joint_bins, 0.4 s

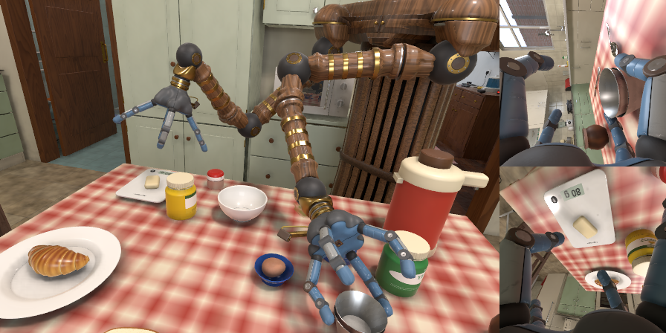R joints 18 42 -25 101 16 -116 -57, 804 -241 179, 37 0 -93, 30 95 12, 91, tips 0 -55 179, 146 0 158, 0 55 179, -146 0 158. L joints -45 87 133 107 105 -31 -132, 668 482 108, 37 92 -15, 62 -36 -70, 139, tips 0 82 179, 77 0 179, 0 -77 179, -78 -1 179. Torso joints 258. Camera 1052 665 493, -51 -76 -40, -84 54 6

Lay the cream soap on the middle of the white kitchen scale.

128 128 128 128 128 128 128 118 128 128 128 128 128 128 128 128 128 128 128 128 127 129 127 129 127 128 128 180 128 126 128 128 128 128 128 128 128 128 128 128 128
